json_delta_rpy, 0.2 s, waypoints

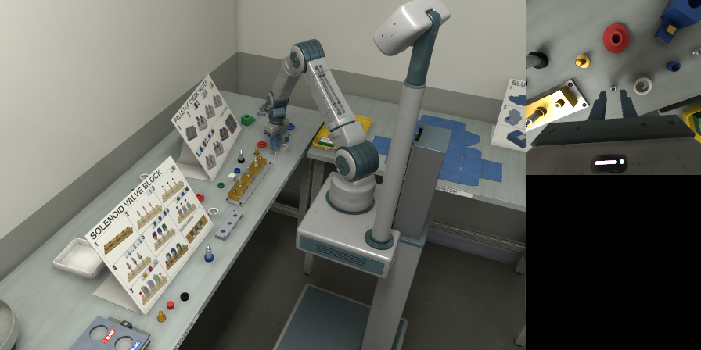R 474 -318 49, 0 0 -100, -31 -95 0, 25. Base. Camera -175 1230 1148, 33 -73 -60, -91 -42 1

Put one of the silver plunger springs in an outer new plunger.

{"arm": {"position": {"x": 1.7, "y": 1.0, "z": -23.4}}}
